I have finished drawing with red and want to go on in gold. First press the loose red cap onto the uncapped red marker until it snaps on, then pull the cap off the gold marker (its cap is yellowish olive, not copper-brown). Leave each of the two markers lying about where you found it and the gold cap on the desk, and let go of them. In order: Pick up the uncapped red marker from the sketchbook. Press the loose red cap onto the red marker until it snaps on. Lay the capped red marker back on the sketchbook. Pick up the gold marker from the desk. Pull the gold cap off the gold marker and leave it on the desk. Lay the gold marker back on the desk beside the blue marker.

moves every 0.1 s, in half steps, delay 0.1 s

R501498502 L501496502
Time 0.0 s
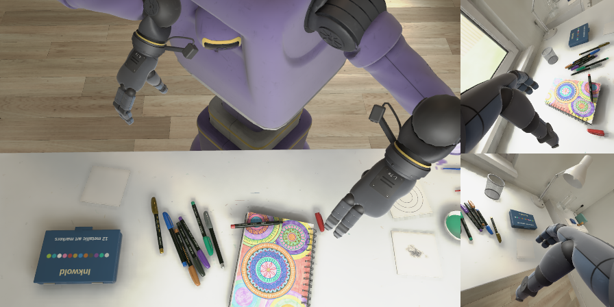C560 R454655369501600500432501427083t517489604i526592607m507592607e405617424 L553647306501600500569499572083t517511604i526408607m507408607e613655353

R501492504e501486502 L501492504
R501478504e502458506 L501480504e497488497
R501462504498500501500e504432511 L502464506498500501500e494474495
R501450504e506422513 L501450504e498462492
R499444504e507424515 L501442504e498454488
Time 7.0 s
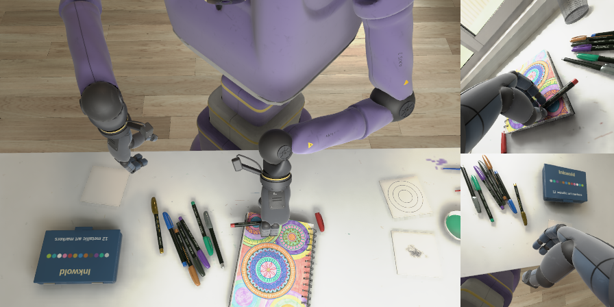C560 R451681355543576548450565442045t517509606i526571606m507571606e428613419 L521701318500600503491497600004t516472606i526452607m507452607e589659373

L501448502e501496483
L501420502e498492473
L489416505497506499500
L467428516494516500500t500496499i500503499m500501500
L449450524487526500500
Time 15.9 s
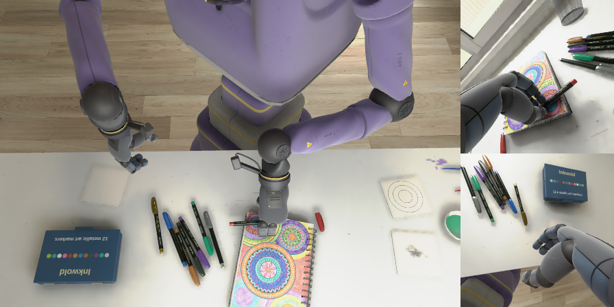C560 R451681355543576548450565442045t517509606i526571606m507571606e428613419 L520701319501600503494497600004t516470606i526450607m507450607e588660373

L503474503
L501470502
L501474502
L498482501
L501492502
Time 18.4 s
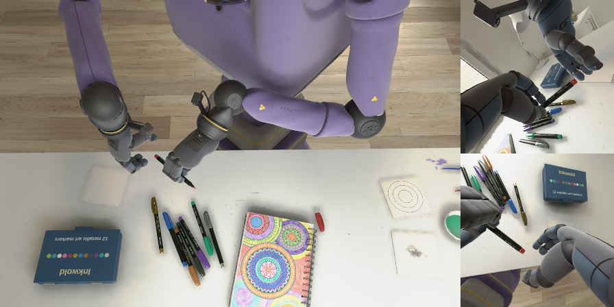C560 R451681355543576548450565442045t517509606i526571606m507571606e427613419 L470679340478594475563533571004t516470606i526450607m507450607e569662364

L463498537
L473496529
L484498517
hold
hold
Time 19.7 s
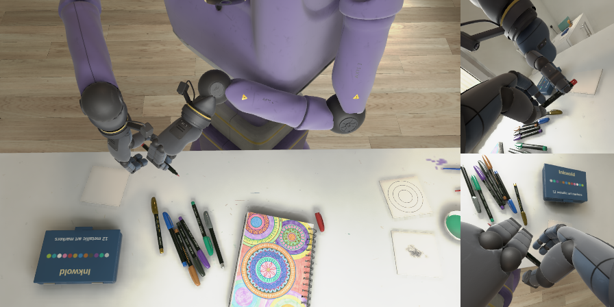C560 R451681355543576548450565442045t517509606i526571606m507571606e427613419 L464680346478594476563533570004t516470606i526450607m507450607e563664368

Rt500505500i500495500m500495500
R503496501
R504496501499500498500t500505500i500495500m500495500
Rt500504500i500495500m500495500
Rt500504500i500495500m500495500
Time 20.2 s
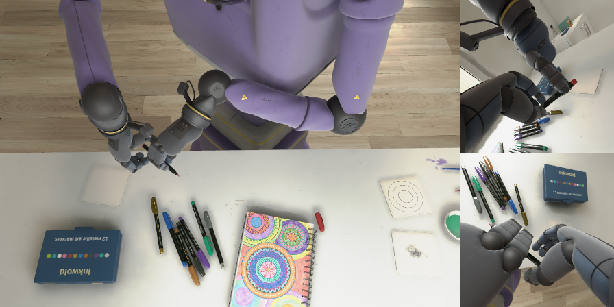C560 R452681354544576548450565442036t517514606i526565607m507565607e428613419 L464680346478594476563533570004t516470606i526450607m507450607e563663367

Rt500504500i500495500m500495500
Rt500504500i500495500m500495500
Rt500504500i500495500m500495500
Rt500505500i500495500m500495500
Rt500505500i500495500m500495500
Rt500505500i500495500m500495500
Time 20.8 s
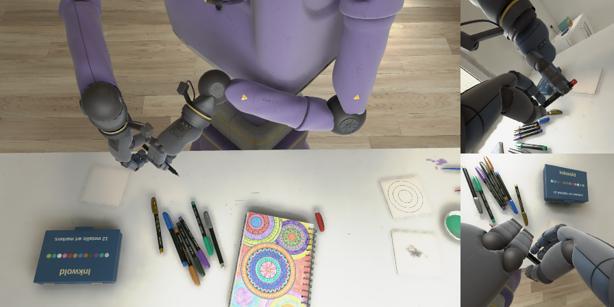C560 R452681354544576548451565442021t517520606i526557607m507557607e428613419 L464680346478594476563533570004t516470606i526450607m507450607e563663367

Rt500505500i500495500m500495500
Rt500505500i500495500m500495500
Rt499506500i500495500m500495500
Rt499506500i500497500m500495500
Rt500501500i500501500m500494500
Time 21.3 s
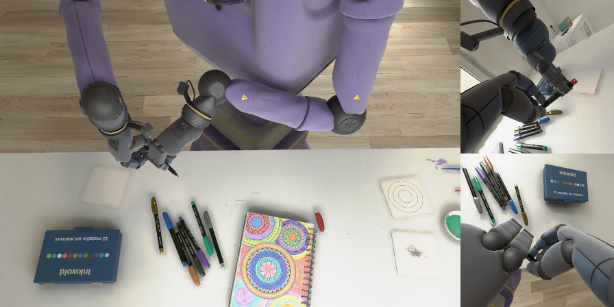C560 R452681354544576548451565442008t517527606i526550607m507550607e428613419 L464680346478594476563533570004t516470606i526450606m507450606e563663367

Rt500505499i500497499m500498499
Rt501509497i500495497m500497498
Rt501512496i500493496m500496497
Rm500496498
Rt500510497
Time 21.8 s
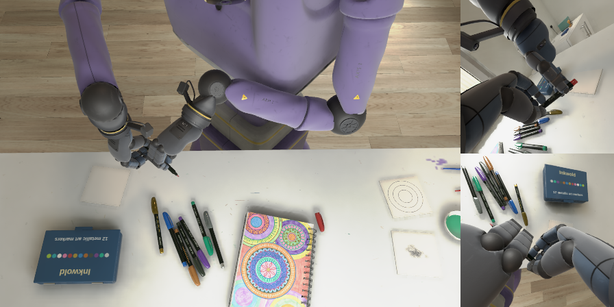C560 R452681354544576548450565442005t517529606i526550607m507550607e428613419 L464680346478594476563533570004t516470606i526450606m507450606e563663367

Rt500509497
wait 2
Rt501511496i500492496m500495498 Lt500496499i500502499m500501500
Rt501512496 Lt501500500i500501500m500501500
Ri500491496 Lt500502500i500498500m500498500
Lt500504500i500496500m500496500
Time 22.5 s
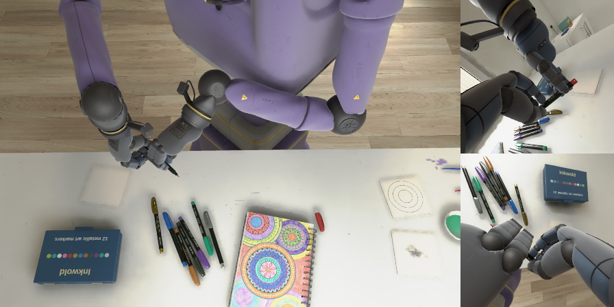C560 R452681354544576548450565442005t517529606i526549606m507549606e428613419 L464680346478594476563533570005t516471606i526450607m507450607e563663367

Lt500510500i500489500m500489500
Lt500512499
Lt501508500
Lt500502500
hold
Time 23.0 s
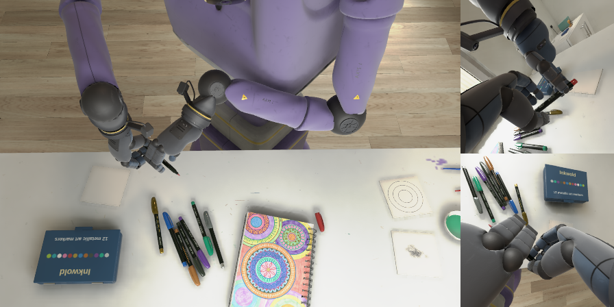C560 R452681354544576548451565442005t517529606i526549606m507549606e428613419 L464680346478594476563533570027t517482606i526439607m507439607e563663367

hold
L507486502
L521468500
L541462485
L562470464500502500500
L579488452501506497500
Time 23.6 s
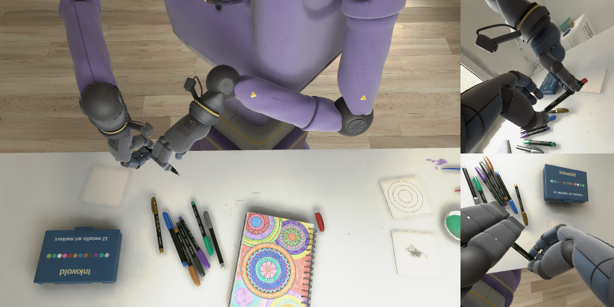C560 R452681354544576548451565442005t517529606i526549606m507549606e428613419 L472674342477594476563533570026t516481606i526439607m507439607e570661364

L593506456503514495500e607450448
L598518465506520492500t500501500i500499500m500499500e619432444
L602522472508522491500e618414449
L602524477508524491500
L602524477507524489500
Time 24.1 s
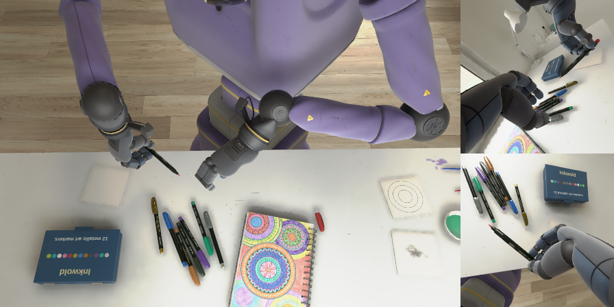C560 R452681354544576548451565442005t517529606i526549606m507549606e428613419 L498678333480597485577525559028t516481606i526438607m507438607e601642351

L600524477507524487500t500501500i500499500m500499500
L602522479507524487500
L600522479507524487500t500502500i500499500m500499500
L600522479507524487500
L587518483505522490500i500499500m500499500
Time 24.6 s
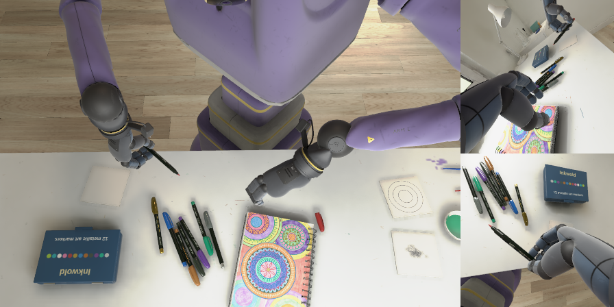C560 R452681354544576548451565442005t517529606i526549606m507549606e428613419 L523685327488599494589514543030t516483606i526437607m507437607e615613343

L566514490504518492500e471402455
L555514495502514493500e469430461
Re504498499 L555512495502512493500e481452481
L551510495502510493500t501501500i500499500m500499500
L541506496501508496500
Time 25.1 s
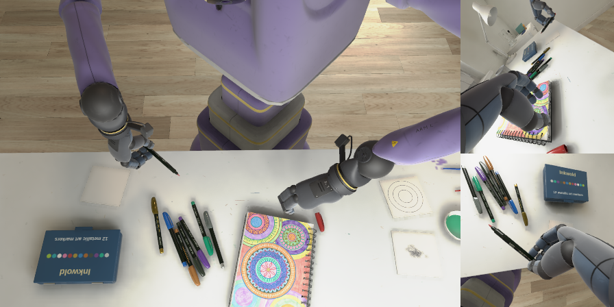C560 R452681354544576548451565442005t517529606i526549606m507549606e428613419 L540690324494600498595506530032t516483606i526436607m507436607e611590333

L533504498501508496500
L529504497501506496500
L527506498501506497500
L527506498501506497500
L526504496501506496500
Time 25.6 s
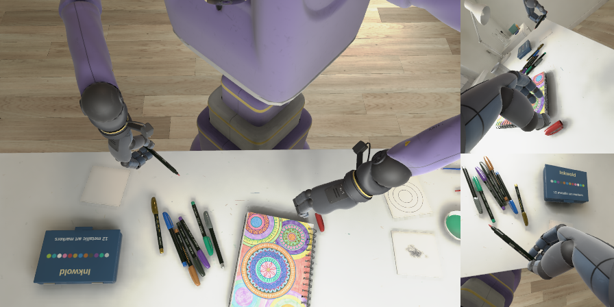C560 R452681354544576548451565442005t517529606i526549606m507549606e428613419 L548692323498600499597502523033t517484606i526435607m507435607e612588335

L522504497501506496500
L516502497
L513500500500502500500
L513498500500504500500
L514498498
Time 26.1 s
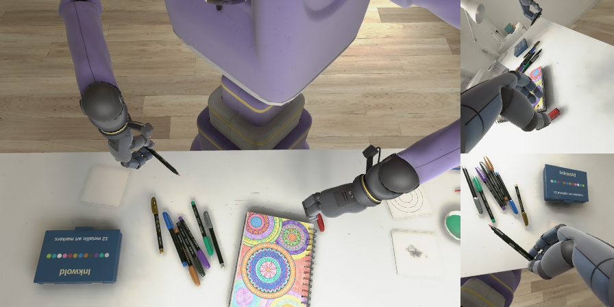C560 R452681354544576548451565442005t517529606i526549606m507549606e428613419 L553693322500600499598500520033t517484606i526435607m507435607e613587336

L516498497500502500500
Re502500499 L511500501501502497500e480488483
L501500504502504499500e475492481
hold
hold
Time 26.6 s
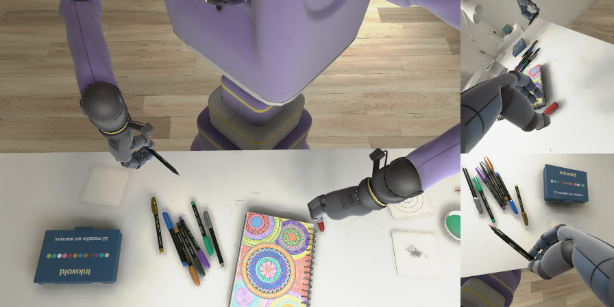C560 R452681354544576548451565442005t517529606i526549606m507549606e428613419 L555694321501600500599499517033t517484606i526435607m507435607e609584333

hold
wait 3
L500496506
hold
L500496506
hold
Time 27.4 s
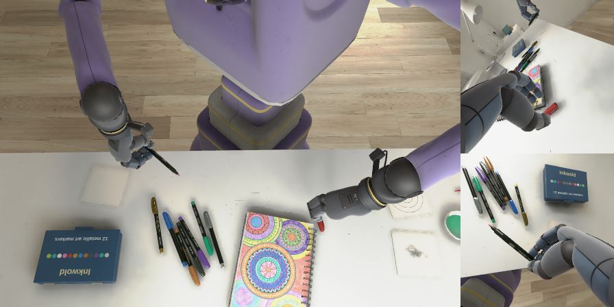C560 R452681354544576548451565442005t517529606i526549606m507549606e427613419 L555694321501600500599499517033t517484606i526435607m507435607e609584333

hold
L497510511499500498500i500501500m500501500
L496522520499498496500
L494526523501500496500
L495524516501500496500
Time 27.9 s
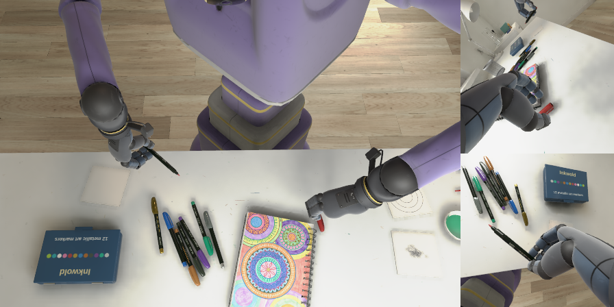C560 R452681354544576548451565442005t517529606i526549606m507549606e428613419 L555697324502600500598498518033t517484606i526436607m507436607e611588334

L497524509
L497522509t500499500
L498520507
L499516504
L502508506
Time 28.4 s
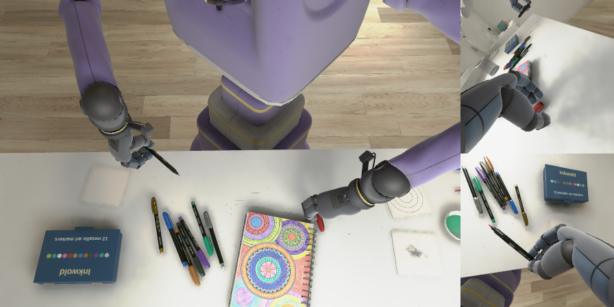C560 R452681354544576548451565442005t517529606i526549606m507549606e428613419 L554704325503600501598497517032t517484606i526436607m507436607e614597336

L508500506
L512498505499500498500
L515498502499500496500
L517498501497500499500
L514496506500500500500
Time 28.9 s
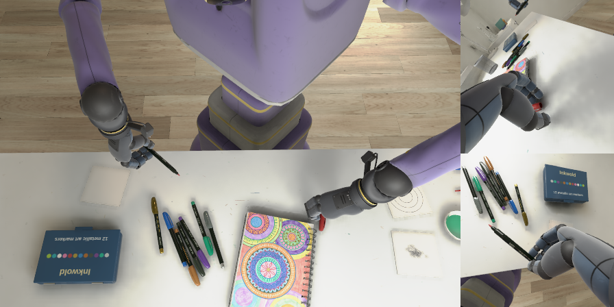C560 R452681354544576548451565442005t517529606i526549606m507549606e428613419 L557705326505600500598495518032t517483606i526436607m507436607e614597337

L513496508e499494498
Re503502497 L508488504501502502500e478476477
L500472500501506502500e453452458
L491460497501514502500i500501500m500501500
L482464495501526504500
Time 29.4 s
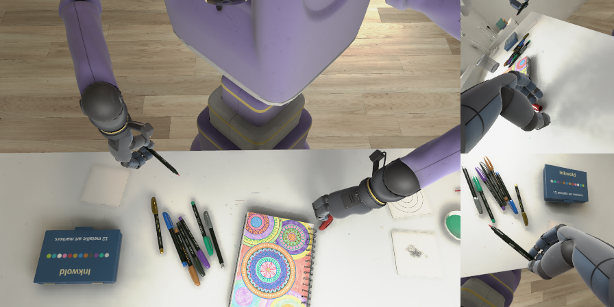C560 R452681354544576548451565442005t517529606i526549606m507549606e428613419 L561703325505600499598495517032t517483606i526436607m507436607e612592335

L478476496503538503500t500499500e383456427
L486486494503538501500i500501500m500501500e362466432
Rt502511497m500495498e501502497 L493488490501536502500t500498500i500501500m500501500e351480446
L494488494501532502500e376488465
L496492499498522501500e430500484
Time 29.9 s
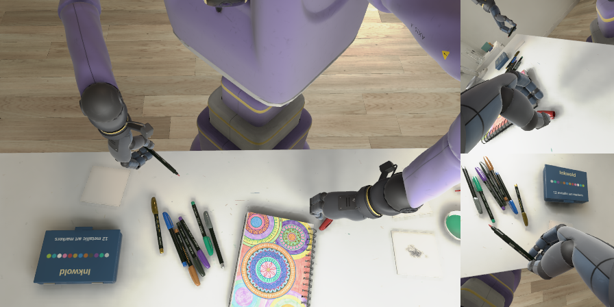C560 R452681354544576548451565442005t517528606i526549606m507549606e427613419 L556698322503600499598497483029t517482606i526438607m507438607e576581317

Le474498496
L503496501
hold
hold
hold
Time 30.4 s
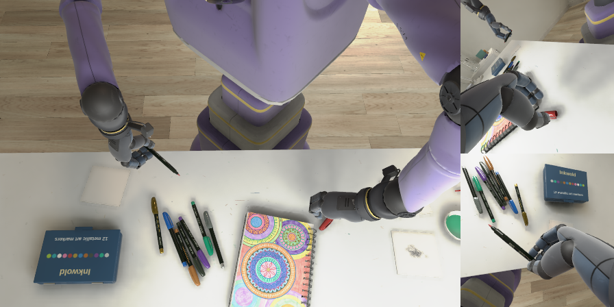C560 R452681354544576548451565442005t517528606i526549606m507549606e428613419 L556697322503600498598497479028t517482606i526438607m507438607e573581316

hold
L501496502
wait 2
L500484500500496500500t500497499i500502499m500502499
L498472501500492500500t500493498i500505498m500503499
L499464503500490500500t500497499i500502499m500501499
L501466504500492500500t500495499i500504499m500502500e493470504
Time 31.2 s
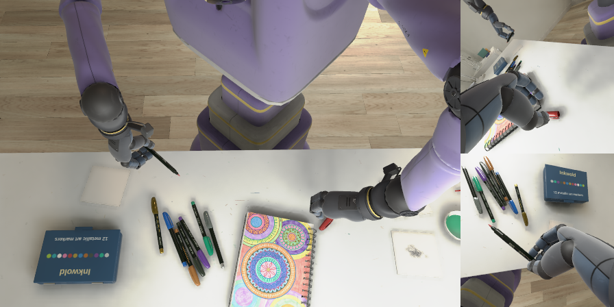C560 R452681354544576548451565442005t517528606i526549606m507549606e428613419 L556695321503600499598497482024t517479605i526440606m507440606e574578317

L501478502t499503501i500499501m500499501e488482502
L499490503500498500500
Li500499501m500499501
hold
hold
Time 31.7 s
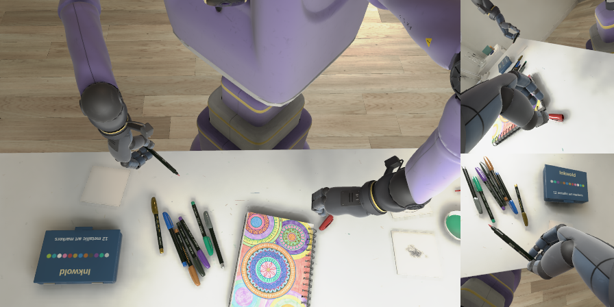C560 R452681354544576548451565442005t517528606i526549606m507549606e427613419 L556690322503600499599497486024t517479606i526440607m507440607e573574317

L501498502
hold
L501500502
hold
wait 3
L501498497497500499500
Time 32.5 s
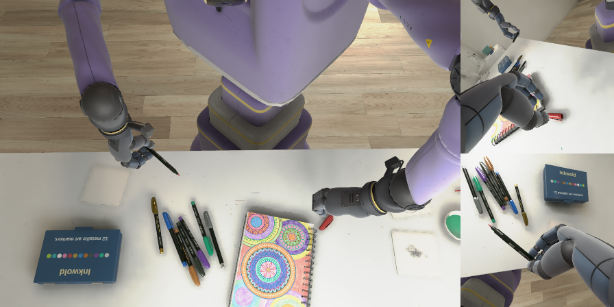C560 R452681354544576548451565442005t517528606i526549606m507549606e427613419 L556691321503600499599497486024t517480606i526440607m507440607e573574317

L503500491493500498500
L505502484488500495500e518502503
L509506476485502492500e529498506
L513508469482502491500e533504506
L518508463480500489500e538504509
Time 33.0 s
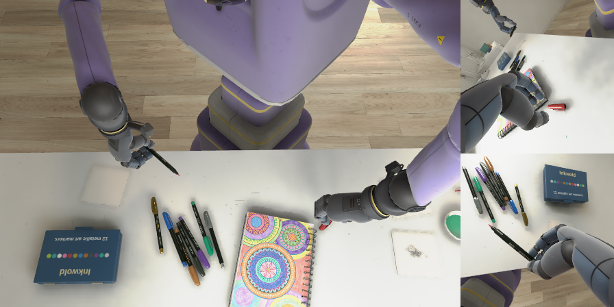C560 R452681354544576548451565442005t517528606i526549606m507549606e427613419 L558692316507599490599491485024t517480606i526440607m507440607e577574318

L519506461479500486500e543504512
L522508464480502483500e548508514
L525508465482504483500e553514517
L526508469486504481500e557518520
L526506475492504480500e560524523
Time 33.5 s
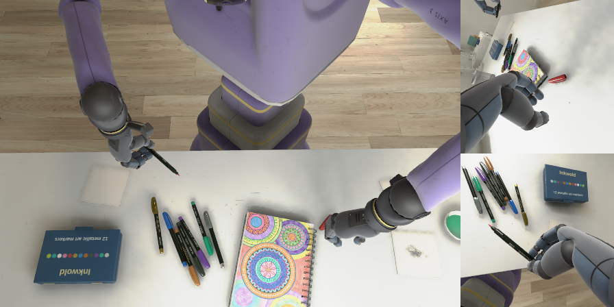C560 R452681354544576548451565442005t517528606i526549606m507549606e427613419 L565696305522593472595473486024t517480606i526440607m507440607e593577323

L522504483496504480500e557530528
L518504492501506483500e553536530
L511504503507510487500e551542530
L504502513514514491500e547546529
L498500520517516495500e543550531
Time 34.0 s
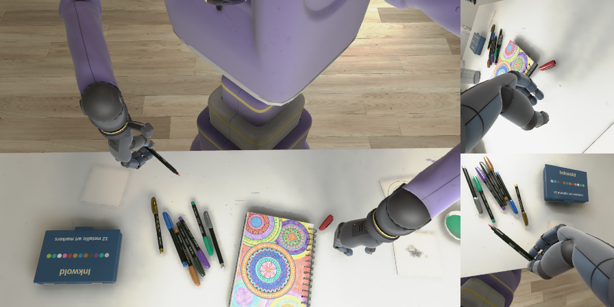C560 R452681354544576548451565442005t517528606i526549606m507549606e428613419 L569698302532590472590462480024t517480606i526440607m507440607e604584329

L489496524519520500500
L482494531521522506500
L479490534522522510500e525556528
L475488533523524514500e516556524
L472486532522524516500e511554522
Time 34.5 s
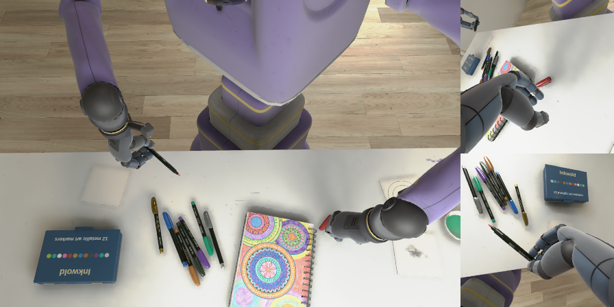C560 R452681354544576548451565442005t517528606i526549606m507549606e427613419 L565697309524596485585471456024t517480606i526440607m507440607e613597336

L470484530518524517500e509550522
L473484529514522519500e506544519
L476482524512518519500e503538516
L481484519511514515500e499532511
L484488515508512512500e495526506
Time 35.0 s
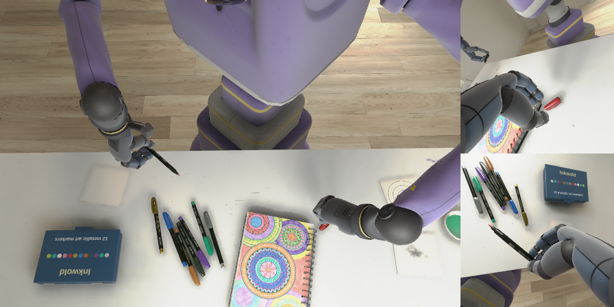C560 R452681354544576548451565442005t517528606i526549606m507549606e427613419 L556694317504600497577495436024t517480606i526440607m507440607e616610342

L489492512505508509500e497518505
L496494508e499510503
hold
hold
hold
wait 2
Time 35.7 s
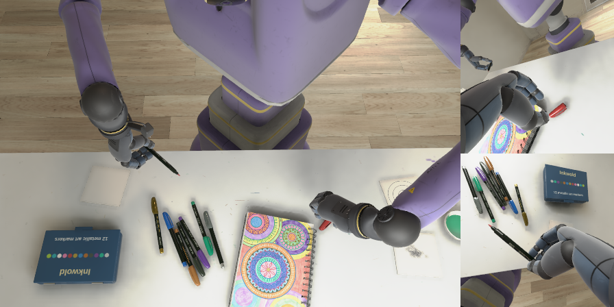C560 R452681354544576548451565442005t517528606i526549606m507549606e427613419 L554693318500600499575499433024t517480606i526440607m507440607e615612343

L501494504
hold
hold
hold
L507520508t500497499i500502499m500502499
L510542513497500499500t501493499i500505499m500503499
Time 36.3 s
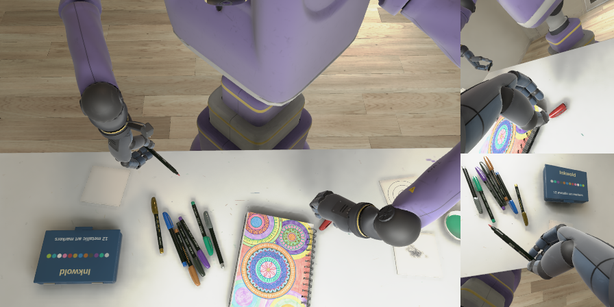C560 R452681354544576548451565442005t517528606i526549606m507549606e427613419 L554693318500600499575499433024t517480606i526440607m507440607e616612343

L510552513t500497500i500502500m500501500
L507548508497500499500t500495499i500503499m500501500
L502538506t500502500i500500501
L499524504
L501510502t500503501
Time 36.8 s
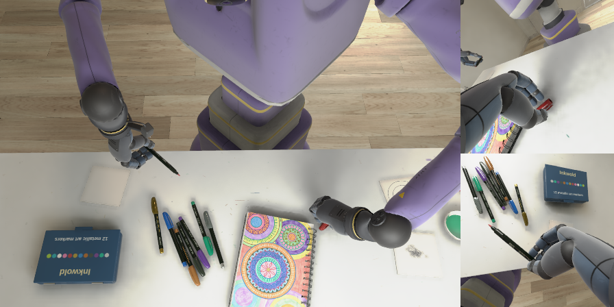C560 R452681354544576548451565442005t517528606i526549606m507549606e427613419 L556706320501600498575498433016t517475605i526443606m507443606e613622346

hold
Lt500496500i500504500m500504500
hold
Lt500495500i500504500m500504500
Lt500496500i500504500m500504500
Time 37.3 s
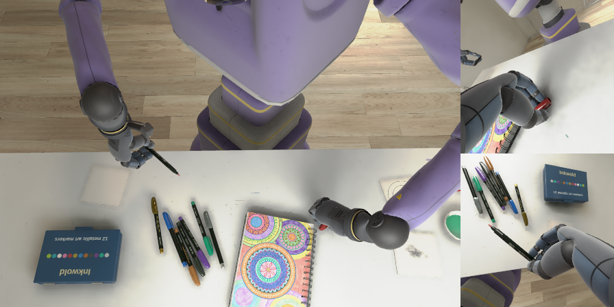C560 R452681354544576548451565442005t517528606i526549606m507549606e428613419 L556706320501600498575498433013t517475605i526447606m507447606e613622346

Lt499496500i500504500m500504500
Lt499500500i500499501m500502501
Lt500496499i500501500m500499500
Lt500492498i500502499m500500499
hold
